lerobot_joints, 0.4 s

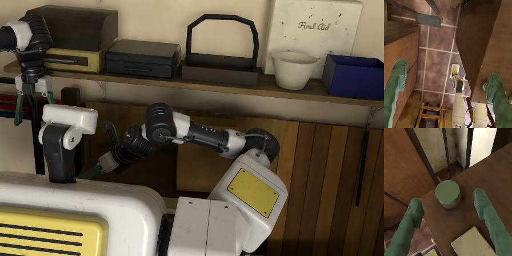R joints 121 21 -69 127 -69 -13 130, 463 78 98, 28 68 -68, 91 -41 -4, 81. L joints 169 20 -132 80 -84 49 133, 592 292 188, 0 0 -100, 0 -100 0, 124. Torso joints 459. Camera -475 -285 743, 90 6 -44, 10 -99 6
{"right_j1.pos": 120.8, "right_j2.pos": 21.2, "right_j3.pos": -68.5, "right_j4.pos": 127.1, "right_j5.pos": -69.1, "right_j6.pos": -13.3, "right_j7.pos": 130.4, "right_grip.pos": 65, "left_j1.pos": 168.7, "left_j2.pos": 20.5, "left_j3.pos": -131.6, "left_j4.pos": 79.5, "left_j5.pos": -83.8, "left_j6.pos": 49.3, "left_j7.pos": 133.5, "left_grip.pos": 100, "t1.pos": 459.3}

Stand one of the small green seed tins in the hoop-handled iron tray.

{"right_j1.pos": 119.8, "right_j2.pos": 18.6, "right_j3.pos": -70.0, "right_j4.pos": 125.7, "right_j5.pos": -68.7, "right_j6.pos": -17.1, "right_j7.pos": 128.1, "right_grip.pos": 65, "left_j1.pos": 168.8, "left_j2.pos": 20.7, "left_j3.pos": -131.6, "left_j4.pos": 79.7, "left_j5.pos": -83.7, "left_j6.pos": 49.3, "left_j7.pos": 133.6, "left_grip.pos": 100, "t1.pos": 459.4}
